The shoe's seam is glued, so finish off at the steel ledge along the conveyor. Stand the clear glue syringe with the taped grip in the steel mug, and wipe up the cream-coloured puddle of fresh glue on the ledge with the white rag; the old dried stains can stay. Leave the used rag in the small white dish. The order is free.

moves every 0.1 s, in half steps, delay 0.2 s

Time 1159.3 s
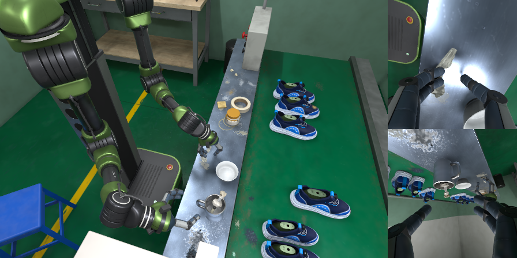C549 R491684324565557550439500579079t500451645i512548647m488548646e408675385 L518725404512599499598488488029t500524646i512477646m488477646e447675480

L509502513
L509502513m500499501
L509502513i500499501
L508502512
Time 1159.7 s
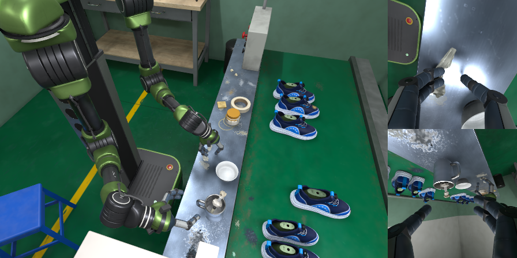C549 R491684324565557550439500579079t500451645i512548647m488548646e408675385 L519725406512599499598488488029t500524646i512477646m488478646e447675480

L508502512
L506504513
L506504513
L505502511m500499500
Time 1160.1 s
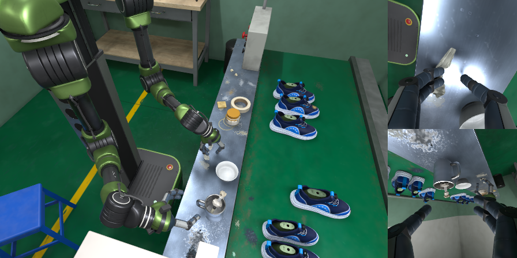C549 R491684324565557550439500579079t500451645i512548647m488548646e408675385 L520725407512599498599488488029t500524646i512477647m488477647e447675481

L504502509
L503502508
Lm500498501
hold
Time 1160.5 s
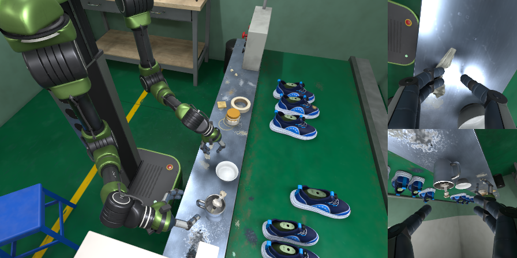C549 R491684324565557550439500579079t500451645i512548647m488548646e408675385 L521725408512599499599488488029t500524646i512477647m488477646e447675481

hold
L499498503
hold
L499494503m500499500
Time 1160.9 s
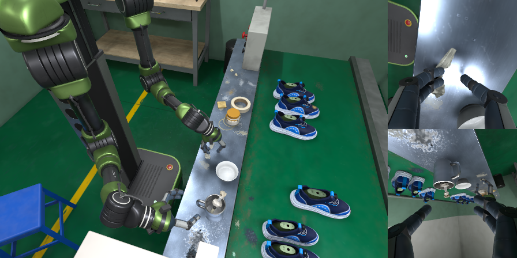C549 R491684324565557550439500579079t500451645i512548647m488548646e408675385 L521725408512599499598488488029t500524646i512477647m488477647e447675481

L499492503500502500500
L498488504499502503500
L495486503501504504500t500504500i500497500m500497500
L493486504500506507500t500505500i500496500m500496500
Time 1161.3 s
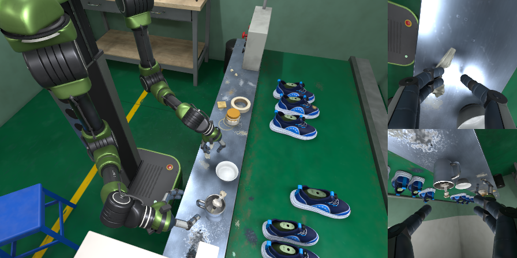C549 R491684324565557550439500579079t500451645i512548647m488548646e408675385 L521725409512599499598488487030t500524646i512476647m488476647e446675481

L491488504501508509500
L489492505501508509500
L486496505502508511500t500501500
L485500506501508509500
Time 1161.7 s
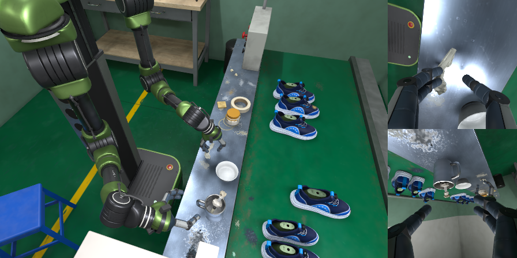C549 R491684324565557550439500579079t500451645i512548647m488548646e408675385 L520723409508600499598492484038t500528646i512473647m488473647e447675481

L485502506501506509500
L486504507500504507500
L487504506500504507500
L489506505
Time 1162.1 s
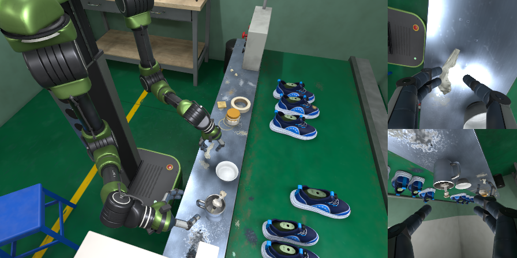C549 R491684324565557550439500579079t500451645i512548647m488548646e408675385 L518723410503600499598497480039t500529646i512473647m488472647e446675482

L492508503
L495510503501502502500
L497510502
hold
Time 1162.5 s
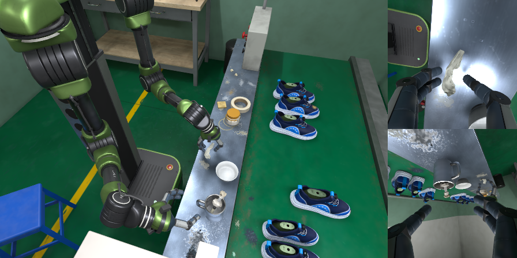C549 R491684324565557550439500579079t500451645i512548647m488548646e408675385 L517724410501600499598499479039t500529646i512473647m488472647e446675482

hold
hold
hold
L497502502
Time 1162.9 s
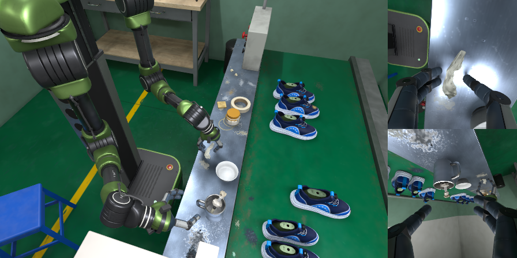C549 R491684324565557550439500579079t500451645i512548647m488548646e408675385 L516725410500600500598500478039t500529646i512473647m488472647e446675482

L497504502
L496506501
L497508499
L497508499
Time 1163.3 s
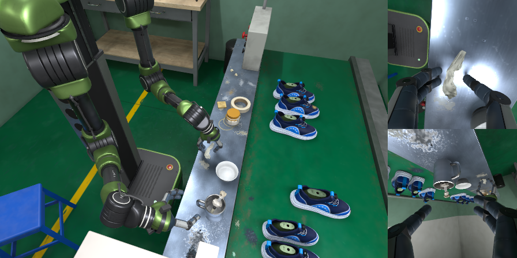C549 R491684324565557550439500579079t500451645i512548647m488548646e408675385 L516726410500600500598500478039t500529646i512473647m488472647e446675482

L497508499
Li500499500
L497504499i500499500
L497502499t500495500i500505500m500505500
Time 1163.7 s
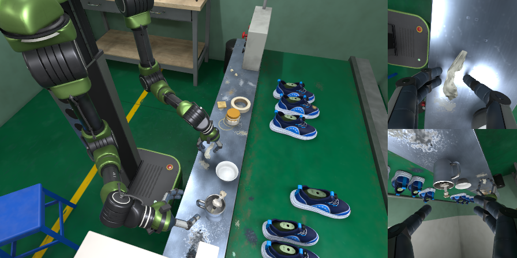C549 R491683324565557550439500579079t500451645i512548647m488548646e408675385 L516726410500600500598500478039t500529646i512473647m488473647e446675482

L497500499
Lt500495500
Lt500495500i500505500m500505500
Lt500495500i500505500m500505500
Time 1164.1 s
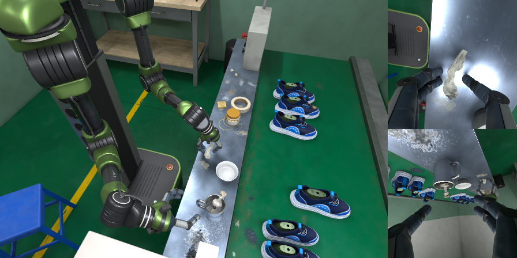C549 R491684324565557550439500579079t500451645i512548647m488548646e408675385 L516726410500600500598500478032t500525646i512476647m488476646e446675482

Lt500495500i500505500m500505500
L498502501t500495500i500505500m500505500
Lt500495500i500505500m500505500
Lt500495500i500505500m500505500
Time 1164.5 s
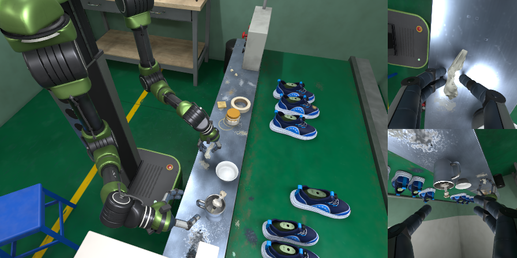C549 R491684324565557550439500579079t500451645i512548647m488548646e408675385 L516726410501600500598499478021t500520645i512482647m488481646e446675482

Lt500495500i500505500m500505500
L498500501t500495500i500505500m500505500
Lt500495500i500505500m500505500
Lt500495500i500505500m500505500
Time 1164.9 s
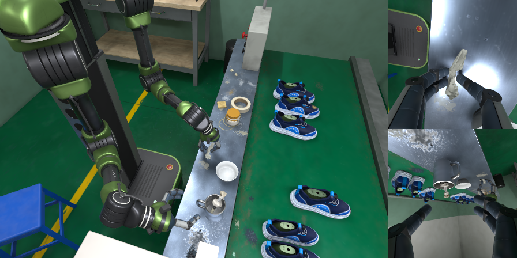C549 R491684324565557550439500579079t500451645i512548647m488548646e408675385 L516726410501600500598499478010t500514645i512487647m488487647e446675482

L498502501t500495500i500505500m500505500
Lt500495500i500505500m500505500
Lt500495500i500505500m500505500
L497500502t500495500i500505500m500505500
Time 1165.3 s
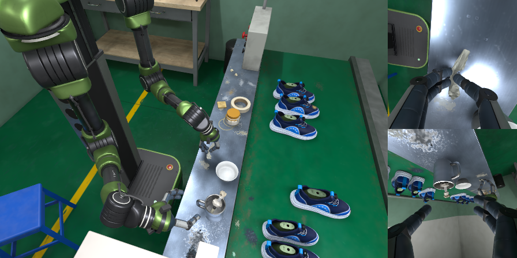C549 R491684324565557550439500579079t500451645i512548647m488548646e408675385 L516726410501600500598499478000t500509646i512493647m488493647e446675482

Lt500495500i500505500m500506500
Lt500496498i500503498m500504498
Lt500491496i500507497m500508497
Lt500487494i500510496m500511495
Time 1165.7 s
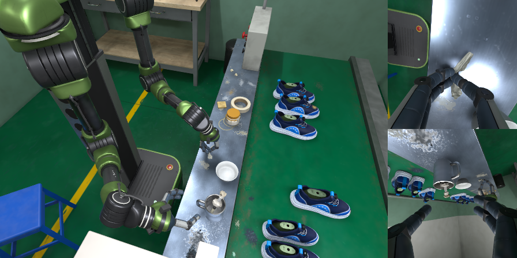C549 R491684324565557550439500579079t500451645i512548647m488548646e408675385 L516726410501600500598499478000t500507647i512496648m488495648e446675482

Lt500486494i500511496
Lm500511495
hold
hold
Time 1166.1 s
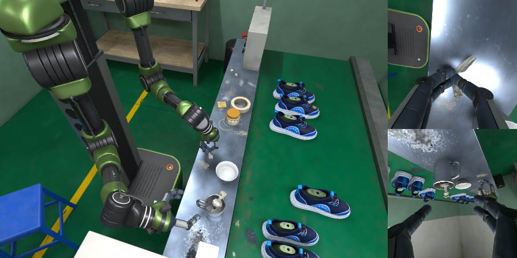C549 R491684324565557550439500579079t500451645i512548647m488548646e408675385 L516726410501600500598499478000t500505646i512498647m488496647e446675482

hold
hold
hold
hold
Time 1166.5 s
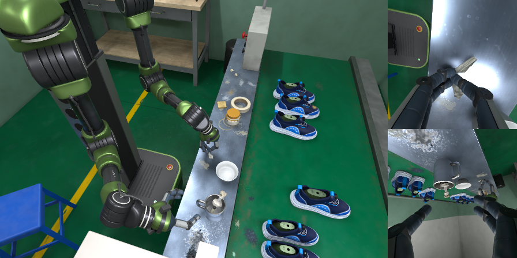C549 R491684324565557550439500579079t500451645i512548647m488548646e408675385 L516726410501600500598499478000t500505646i512498647m488496647e446675482

hold
L499494503
L499486503499500503500
L499480503
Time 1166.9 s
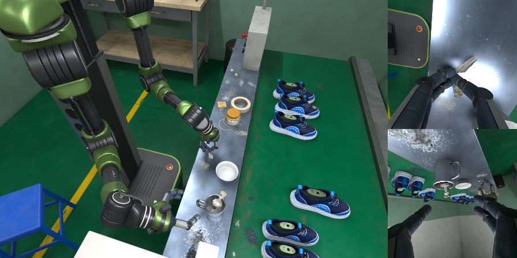C549 R491684324565557550439500579079t500451645i512548647m488548646e408675385 L516726410501600500598499478000t500505646i512498647m488496647e446675482

L500474500
L500472500
L500468500
L500468500
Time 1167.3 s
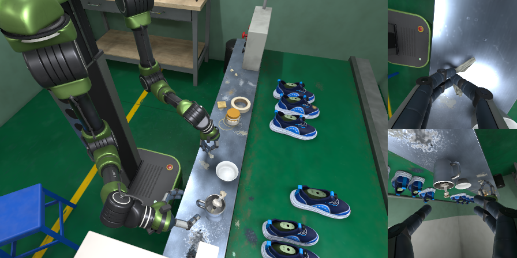C549 R491684324565557550439500579079t500451645i512548647m488548646e408675385 L516723410499600500598501478000t500505646i512498647m488496647e446675482

L500466500
L502462496
L504460495
L505458489
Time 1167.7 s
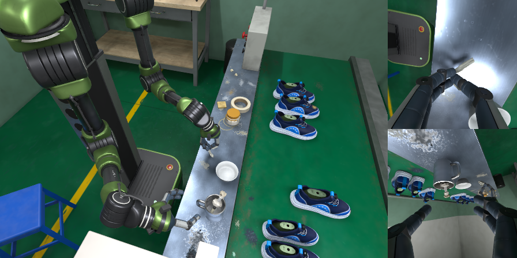C549 R491684324565557550439500579079t500451645i512548647m488548646e408675385 L516718410499600500598501478000t500505646i512498647m488496647e447675481

L507460488i500509495
L507462486
L509464484
L510466479
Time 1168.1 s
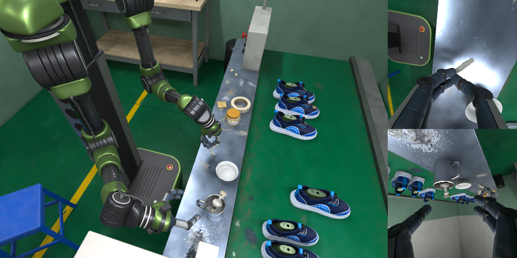C549 R491684324565557550439500579079t500451645i512548647m488548646e408675385 L517712408499600500598501478000t500505646i512498647m488496647e449674479

L512468475
L516472470
L518474466
L520476465
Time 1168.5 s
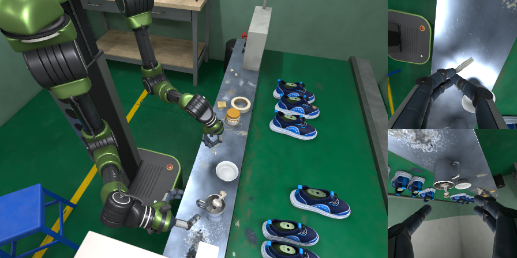C549 R491684324565557550439500579079t500451645i512548647m488548646e408675385 L519707404499600500598501478000t500505646i512498647m488496647e452674474

L520480462
L520486462
L519492461
L520496462
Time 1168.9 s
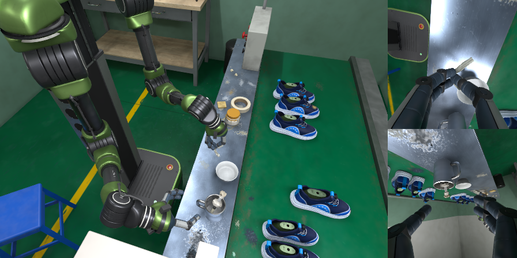C549 R491684324565557550439500579079t500451645i512548647m488548646e408675385 L522704399499600500598501478000t500505646i512498647m488496647e456672468

L520498462
L520498462
L519500463
L519500463
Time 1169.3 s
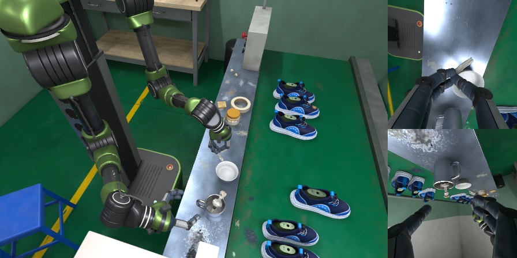C549 R491684324565557550439500579079t500451645i512548647m488548646e408675385 L526703392499600500598501478000t500505646i512498647m488496647e460670463

L518500466
L515500468
L514500471
L511504473
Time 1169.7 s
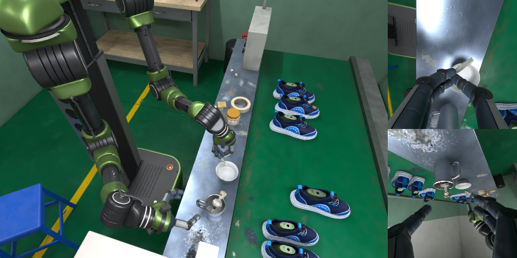C549 R491684323565557550439500579079t500451645i512548647m488548646e408675385 L529704386499600500598501478000t500505646i512498647m488496647e463668458

L510508476
L510512479499500498500
L508516483
L506516484
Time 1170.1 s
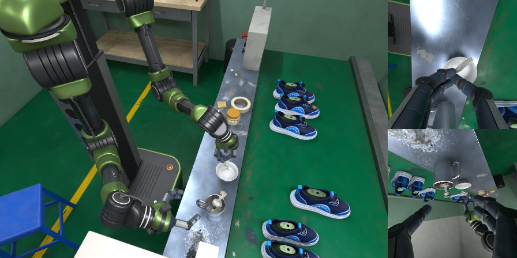C549 R491684323565557550439500579079t500451645i512548647m488548646e408675385 L531705382499600500598501478000t500505646i512498647m488496647e465667455

L504514485
L503510491
hold
hold
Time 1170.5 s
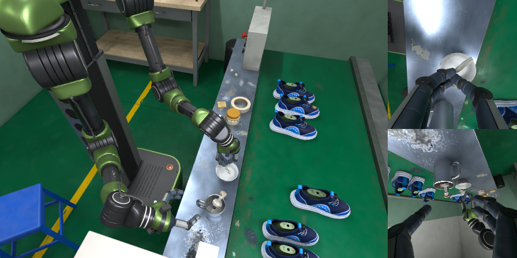C549 R491684324565557550439500579079t500451645i512548647m488548646e408675385 L532707379500600500598500478000t500505646i512498647m488496647e466666453

hold
hold
L498500501
L497504502
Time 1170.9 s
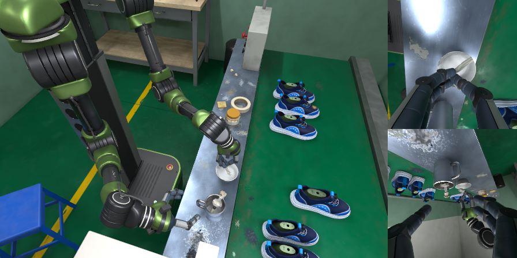C549 R491684324565557550439500579079t500451645i512548647m488548646e408675385 L532708379500600500598500478000t500505646i512498647m488496647e466666453

L497508502502498499500
L495510503
L497512502
L497512502
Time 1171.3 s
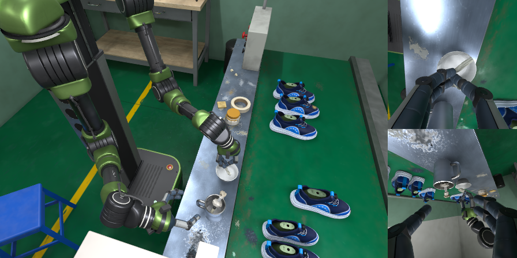C549 R491684324565557550439500579079t500451645i512548647m488548646e408675385 L532709379500600500598500479000t500505646i512498647m488496647e466666453

L497514502
L496514505
L496514505
L498514504
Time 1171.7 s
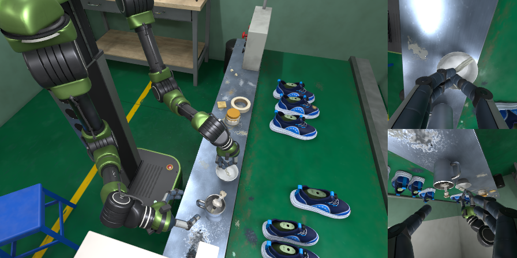C549 R491684323565557550439500579079t500451645i512548647m488548646e408675385 L531711379500600500598500479000t500505646i512498647m488496647e466666453

L497514502
L498514501
L498514501
L501514502
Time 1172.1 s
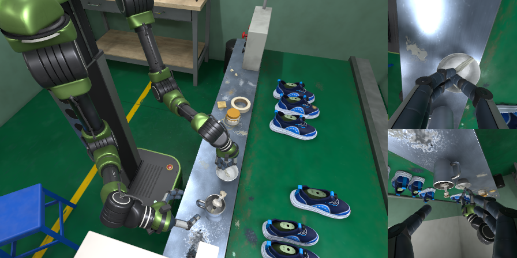C549 R491684324565557550439500579079t500451645i512548647m488548646e408675385 L531713379500600500598500479000t500505646i512498647m488496647e465666454

L501514502
L501514502
L501514502
L501514502
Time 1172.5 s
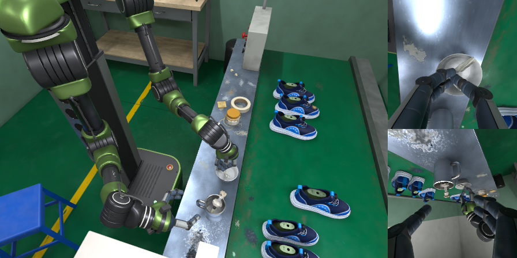C549 R491684323565557550439500579079t500451645i512548647m488548646e408675385 L531716379500600501598500479000t500505646i512498647m488496647e465666454

L501514502
L501514502
L503514501
L503514501
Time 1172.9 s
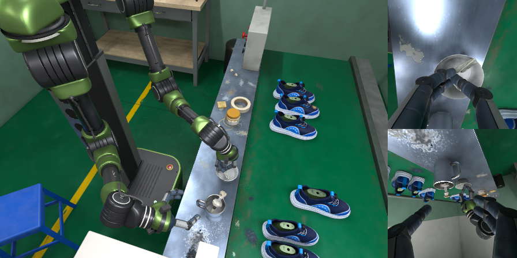C549 R491684323565557550439500579079t500451645i512548647m488548646e408675385 L531718379500600501598500479000t500505646i512498647m488496647e465666453

L506514501
L506514501
L506512501
L504512499
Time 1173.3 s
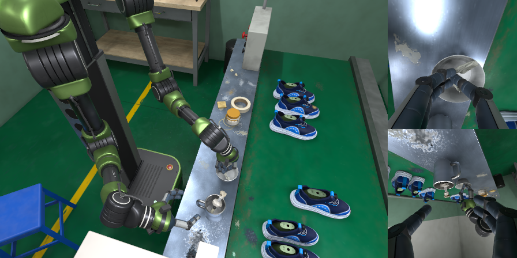C549 R491684323565557550439500579079t500451645i512548647m488548646e408675385 L532720379500600501598500479000t500505646i512498647m488496647e466666453

L506510501
L506510501
L506510501
hold
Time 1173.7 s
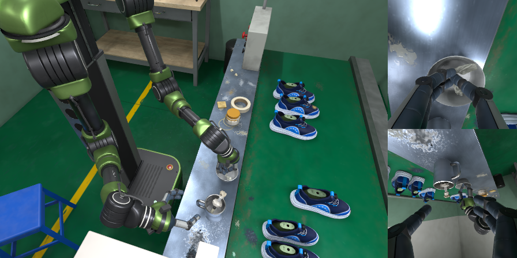C549 R491684323565557550439500579079t500451645i512548647m488548646e408675385 L533722378500600501598500479000t500505646i512498647m488496647e466665453

hold
hold
hold
hold
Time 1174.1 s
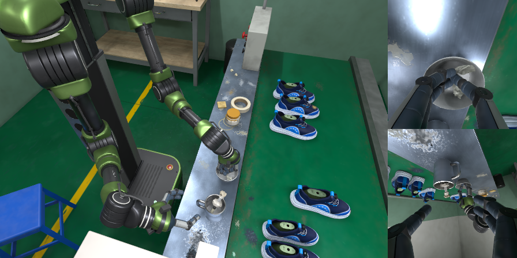C549 R491684323565557550439500579079t500451645i512548647m488548646e408675385 L534724378500600501598500479000t500505646i512498647m488496647e467665452

Lt500492495i500505497m500507496
Lt500503498i500495499m500497498
Lt500511499i500489499m500489499
Lt500513500i500488500m500487500
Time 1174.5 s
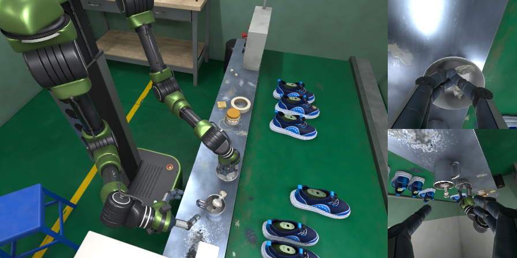C549 R491684324565557550439500579079t500451645i512548647m488548646e408675385 L534724378500600500598500479000t500505646i512498647m488496647e467665452

L499498503t500511501i500488501m500489501
Lt500505501i500493501m500495501
Lm500498500
hold
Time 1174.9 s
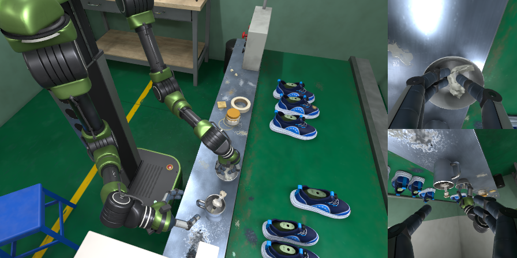C549 R491684323565557550439500579079t500451645i512548647m488548646e408675385 L534724378500600500598500479016t500518645i512485646m488484647e467665452

L499496503
L499492503t500502500i500498500m500498500
L499488503
L498486501i500498500m500498500
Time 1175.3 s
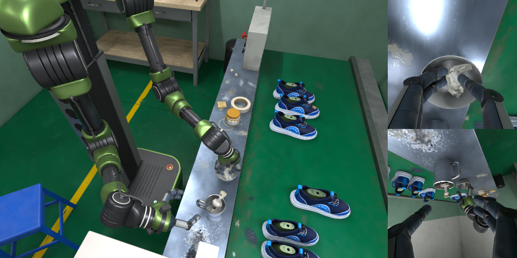C549 R491684323565557550439500579079t500451645i512548647m488548646e408675385 L534724378500600500598500479018t500519646i512483647m488483647e467665452

L500482500t500502500i500497500m500497500
L500480500m500498500
L501478502t500503500i500496500m500496500
L499478503i500498500m500498500
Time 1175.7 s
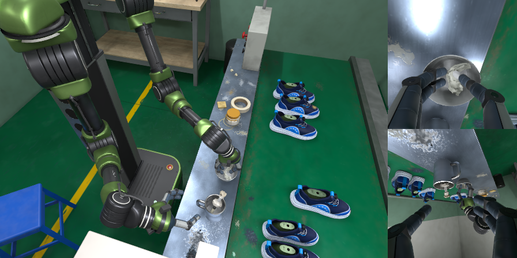C549 R491684324565557550439500579079t500451645i512548647m488548646e408675385 L534722378500600500598500479024t500521646i512480647m488480647e467665452

L499476503t500505500i500495500m500495500
L498476501t500502500i500498500m500498500
L498476501t500506500i500494500m500494500
L499476503t500502500i500498500m500498500
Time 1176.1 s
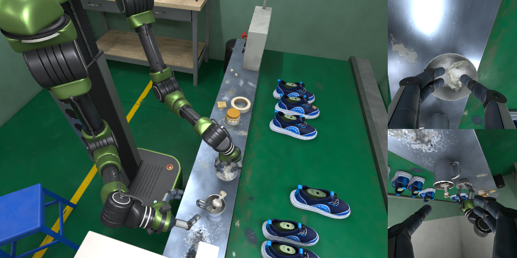C549 R491684323565557550439500579079t500451645i512548647m488548646e408675385 L534718378500600500598500479031t500525646i512476647m488476647e467665452

L499476503t500507500i500493500m500493500
L499478503t500501500i500498500m500498500
L499478503t500505500i500494500m500495500
L498480501
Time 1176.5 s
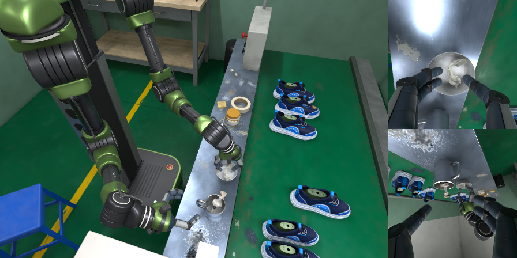C549 R491684323565557550439500579079t500451645i512548647m488548646e408675385 L534715378500600500598500479042t500530646i512471647m488471647e467665452

L497482502
L497484502
hold
L499492503
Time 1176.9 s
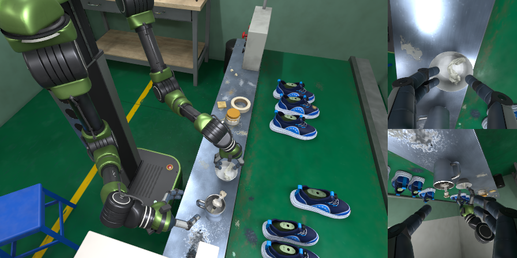C549 R491684323565557550439500579079t500451645i512548647m488548646e408675385 L534712378500600500598500479049t500534646i512467647m488468647e467665452

L499496503
hold
hold
L497488507t500506500i500494500m500494500
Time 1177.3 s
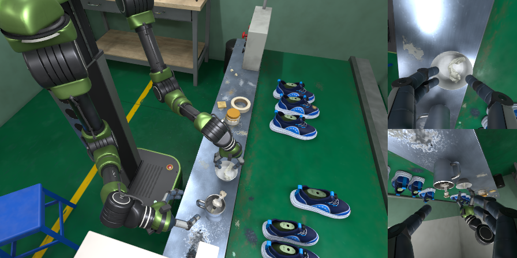C549 R491684324565557550439500579079t500451645i512548647m488548646e408675385 L534711378500600500598500479049t500534646i512467647m488468647e467665452

L497480509t500515500i500486500m500485500
L496468515i500486500
L493464519m500490500
L491460523
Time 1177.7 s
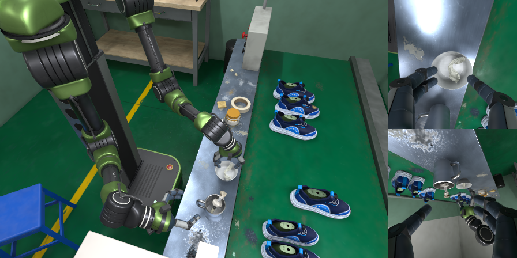C549 R491684323565557550439500579079t500451645i512548647m488548646e408675385 L534709379500600500598500479072t500545646i512456647m488456647e467665453

L491460526
L490460531
L487462535
L486462543
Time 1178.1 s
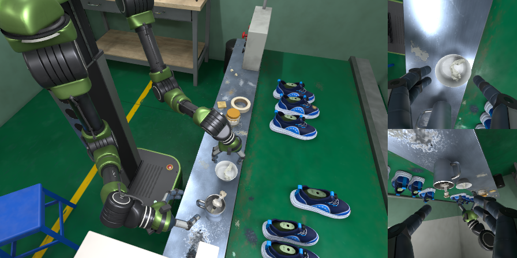C549 R491684324565557550439500579079t500451645i512548647m488548646e408675385 L533703382500600500598500479079t500548646i512452647m488452647e466666455

L484464547
L483466553
L482468556
L483472557
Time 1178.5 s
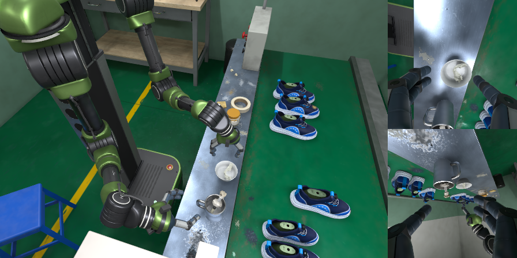C549 R491684323565557550439500579079t500451645i512548647m488548646e408675385 L531698388500600500598500479079t500548646i512452647m488452647e464668459

L483474557
L485478556
L485480556
L484484554
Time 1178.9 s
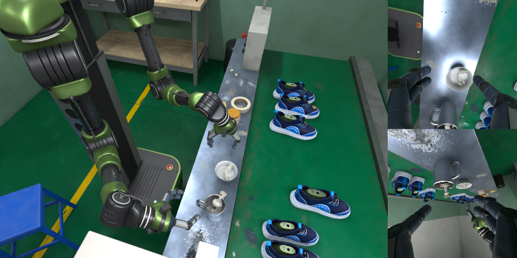C549 R491684324565557550439500579079t500451645i512548647m488548646e408675385 L528694397500600500598500479079t500548646i512452647m488452647e461670464

L484486552
L485488549
L485490546
L487492542
